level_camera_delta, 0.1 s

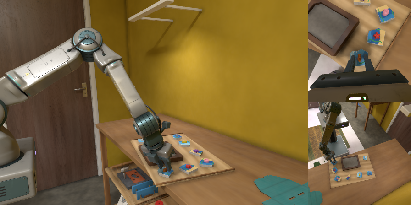R 28 385 763, 27 88 40, 82 0 -57, 27. Camera 423, -1 17 99, 100 4 0

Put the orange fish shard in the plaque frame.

R501506500500500500500
